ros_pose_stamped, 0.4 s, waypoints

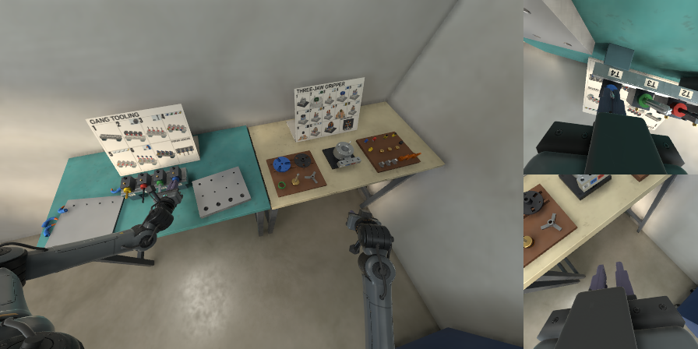R 530 -295 983, 60 -11 -79, -4 -99 11, 20. L 479 503 957, 83 38 -41, -46 88 -10, 5. Base. Head 15 60. Camera 224 17 1675, 49 13 -86, 26 -97 0
right_pose: {position: {x: 0.5300, y: -0.2951, z: 0.9834}, orientation: {x: 0.946, y: -0.001, z: 0.320, w: 0.059}}
right_gripper: {position: 0.0203}
left_pose: {position: {x: 0.4790, y: 0.5028, z: 0.9566}, orientation: {x: -0.224, y: 0.808, z: 0.087, w: 0.538}}
left_gripper: {position: 0.0047}
base: {forward: 0.0000, left: 0.0000, turn_left: 0.000}
head: {pan: 0.260, tilt: 1.039}

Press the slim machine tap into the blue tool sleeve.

right_pose: {position: {x: 0.5314, y: -0.2945, z: 0.9843}, orientation: {x: 0.945, y: -0.001, z: 0.320, w: 0.058}}
left_pose: {position: {x: 0.4811, y: 0.5065, z: 0.9564}, orientation: {x: -0.220, y: 0.806, z: 0.086, w: 0.543}}
left_gripper: {position: 0.0000}
base: {forward: -0.0001, left: 0.0001, turn_left: 0.000}
